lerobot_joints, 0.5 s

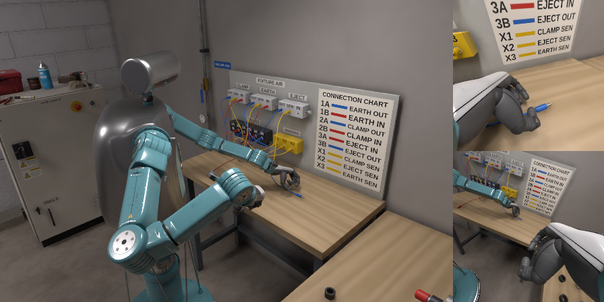R joints -27 59 51 127 104 -80 0, 312 -352 230, -18 39 -91, 91 42 0, 9, tips 18 30 106, 18 65 108, 6 43 74. L joints 55 11 -66 68 7 -53 107, 639 17 30, 28 -50 -82, -87 -49 0, 12, tips 17 -28 107, 18 -65 108, 6 -43 74. Torso joints 316. Base. Camera 116 -1127 790, 17 90 -41, 97 -22 -6
{"right_j1.pos": -26.9, "right_j2.pos": 58.6, "right_j3.pos": 50.6, "right_j4.pos": 126.9, "right_j5.pos": 103.5, "right_j6.pos": -80.4, "right_j7.pos": -0.3, "right_grip.pos": 10, "right_thumb_x.pos": 17.7, "right_thumb_y.pos": 29.8, "right_thumb_z.pos": 106.3, "right_index_x.pos": 17.9, "right_index_y.pos": 64.7, "right_index_z.pos": 108.1, "right_middle_x.pos": 6.0, "right_middle_y.pos": 43.5, "right_middle_z.pos": 73.7, "left_j1.pos": 54.6, "left_j2.pos": 11.0, "left_j3.pos": -66.3, "left_j4.pos": 68.3, "left_j5.pos": 7.0, "left_j6.pos": -52.5, "left_j7.pos": 107.1, "left_grip.pos": 12, "left_thumb_x.pos": 17.2, "left_thumb_y.pos": -27.9, "left_thumb_z.pos": 106.6, "left_index_x.pos": 17.6, "left_index_y.pos": -65.4, "left_index_z.pos": 108.0, "left_middle_x.pos": 6.4, "left_middle_y.pos": -43.4, "left_middle_z.pos": 74.1, "t1.pos": 316.4, "forward.pos": 0.0, "left.pos": 0.0, "turn_left.pos": 0.0}

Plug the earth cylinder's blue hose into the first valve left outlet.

{"right_j1.pos": -26.9, "right_j2.pos": 58.6, "right_j3.pos": 50.6, "right_j4.pos": 126.9, "right_j5.pos": 103.5, "right_j6.pos": -80.4, "right_j7.pos": -0.3, "right_grip.pos": 10, "right_thumb_x.pos": 17.8, "right_thumb_y.pos": 29.8, "right_thumb_z.pos": 106.3, "right_index_x.pos": 17.1, "right_index_y.pos": 65.2, "right_index_z.pos": 108.2, "right_middle_x.pos": 5.7, "right_middle_y.pos": 43.8, "right_middle_z.pos": 73.6, "left_j1.pos": 55.1, "left_j2.pos": 7.6, "left_j3.pos": -66.3, "left_j4.pos": 62.8, "left_j5.pos": 6.3, "left_j6.pos": -50.3, "left_j7.pos": 107.2, "left_grip.pos": 12, "left_thumb_x.pos": 17.1, "left_thumb_y.pos": -27.7, "left_thumb_z.pos": 106.6, "left_index_x.pos": 17.6, "left_index_y.pos": -65.5, "left_index_z.pos": 108.0, "left_middle_x.pos": 6.3, "left_middle_y.pos": -43.6, "left_middle_z.pos": 73.6, "t1.pos": 316.4, "forward.pos": 0.0, "left.pos": 0.0, "turn_left.pos": 0.0}
